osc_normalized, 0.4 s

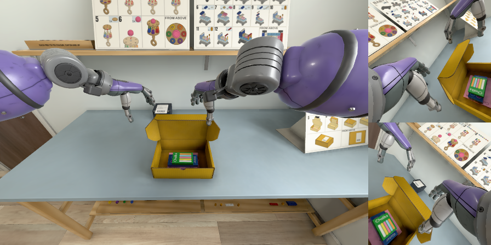R 550 -57 270, 27 4 -96, 88 39 26, 83, tips 15 -2 124, 21 96 126, 4 96 126, -13 96 122. L 584 153 254, 18 -16 -97, -77 60 -24, 86, tips 15 4 125, 21 -98 125, 4 -97 125, -13 -98 122. Base. Head 0 36. Camera 194 0 477, 81 0 -58, 0 -100 0

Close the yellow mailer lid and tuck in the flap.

[0.132, -0.206, 0.002, -0.057, -0.023, 0.335, -0.97, -0.001, -0.035, 0.000, 0.000, 0.030, 0.000, 0.000, 0.033, 0.000, 0.000, 0.026, 0.000, 0.023, -0.150, 0.085, 0.124, -0.139, -0.134, -1.00, -0.001, 0.036, -0.007, 0.001, -0.037, 0.000, -0.001, -0.033, 0.000, 0.000, -0.033, 0.001, 0.000, 0.000, 0.000, 0.000, 0.000]
